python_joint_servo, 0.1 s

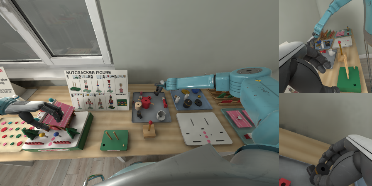R joints 78 50 -109 89 31 -42 111, 564 -305 78, 15 26 -95, 86 -50 0, 22, tips 15 29 124, 24 66 125, 6 66 125. L joints 43 60 -36 86 126 -92 -50, 375 288 248, -41 -35 -84, -27 93 -26, 42, tips 15 -18 124, 24 -75 125, 6 -75 125. Torso joints 419. Base. Head -16 48. Camera 111 -22 624, 64 -18 -74, -28 -96 0
right.servo_j([1.360, 0.881, -1.898, 1.546, 0.547, -0.739, 1.930])
right.gripper.move(0.022)
right.move_thumb(0.015, 0.029, 0.124)
right.move_index(0.024, 0.066, 0.125)
right.move_middle(0.006, 0.066, 0.125)
left.servo_j([0.759, 1.046, -0.627, 1.494, 2.198, -1.600, -0.871])
left.gripper.move(0.042)
left.move_thumb(0.015, -0.018, 0.124)
left.move_index(0.024, -0.075, 0.125)
left.move_middle(0.006, -0.075, 0.125)
torso.move(0.419)
base.move(0.000, 0.000, 0.000)
head.move(-0.279, 0.839)

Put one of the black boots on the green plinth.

right.servo_j([1.372, 0.882, -1.909, 1.551, 0.554, -0.739, 1.930])
right.gripper.move(0.007)
right.move_thumb(0.016, 0.041, 0.120)
right.move_index(0.023, 0.059, 0.123)
right.move_middle(0.006, 0.060, 0.123)
left.servo_j([0.758, 1.045, -0.628, 1.493, 2.197, -1.600, -0.872])
left.gripper.move(0.041)
left.move_index(0.023, -0.075, 0.125)
